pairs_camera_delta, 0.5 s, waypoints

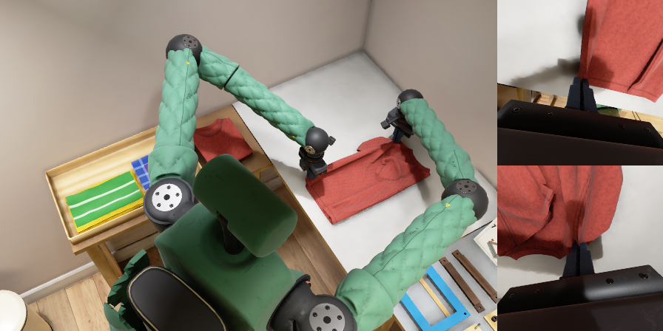R 553 -102 1964, 2 55 84, -65 -63 43, 3. L 222 34 1878, 3 55 84, 47 73 -49, 3. Base. Camera 1620, -4 -57 -82

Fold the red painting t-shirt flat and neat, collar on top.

R: position x=+6 y=+11 z=-13 rotation rx=+6.4 ry=+0.9 rz=+8.1 grip=-3 | L: position x=+12 y=+15 z=-16 rotation rx=+7.7 ry=-3.4 rz=+2.1 grip=-2 | base forward=+0 left=+0 turn_left=+0.0
